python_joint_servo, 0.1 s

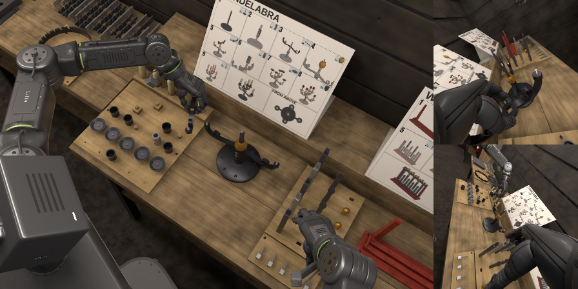R joints -41 117 44 110 129 -51 -34, 472 -225 324, 0 0 -100, 44 90 0, 81, tips 13 -10 103, 18 89 104, 3 89 105, -11 90 102, -24 88 86. L joints 70 65 -74 93 109 -59 -28, 518 263 188, -15 -13 -98, -63 78 -1, 22, tips 12 -23 104, 20 -58 105, 5 -56 104, -8 -35 47, -18 -35 43. Torso joints 786. Base. Camera 188 -290 1190, 28 37 -89, 80 -59 1
right.servo_j([-0.710, 2.050, 0.775, 1.918, 2.258, -0.891, -0.600])
right.gripper.move(0.081)
right.move_thumb(0.013, -0.010, 0.103)
right.move_index(0.018, 0.089, 0.104)
right.move_middle(0.003, 0.089, 0.105)
right.move_ring(-0.011, 0.090, 0.102)
right.move_little(-0.024, 0.088, 0.086)
left.servo_j([1.219, 1.136, -1.289, 1.629, 1.899, -1.029, -0.488])
left.gripper.move(0.022)
left.move_thumb(0.012, -0.023, 0.104)
left.move_index(0.020, -0.058, 0.105)
left.move_middle(0.005, -0.056, 0.104)
left.move_ring(-0.008, -0.035, 0.047)
left.move_little(-0.018, -0.035, 0.043)
torso.move(0.786)
base.move(0.000, 0.000, 0.000)

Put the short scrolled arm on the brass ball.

right.servo_j([-0.710, 2.048, 0.775, 1.919, 2.259, -0.891, -0.601])
left.servo_j([1.277, 0.946, -1.272, 1.496, 1.914, -1.168, -0.602])
left.gripper.move(0.007)
left.move_thumb(0.016, -0.051, 0.092)
left.move_index(0.018, -0.041, 0.100)
left.move_middle(0.005, -0.045, 0.100)
left.move_little(-0.018, -0.034, 0.043)
